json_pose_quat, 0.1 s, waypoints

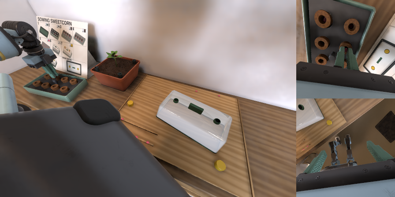R 339 -137 271, 0 0 -100, 0 -100 0, 110. L 168 766 67, 0 1 -100, 86 51 0, 8. Base. Head 46 48. Camera 193 57 411, 47 48 -74, 72 -70 0
{"right": {"position": [0.339, -0.137, 0.271], "rotation": [0.000, 1.000, 0.000, 0.000], "gripper": 0.110}, "left": {"position": [0.168, 0.766, 0.067], "rotation": [0.001, -0.496, -0.869, -0.002], "gripper": 0.008}, "base": [0.000, 0.000, 0.000], "head": [0.798, 0.831]}

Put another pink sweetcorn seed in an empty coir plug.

{"left": {"position": [0.168, 0.766, 0.065]}, "head": [0.798, 0.825]}
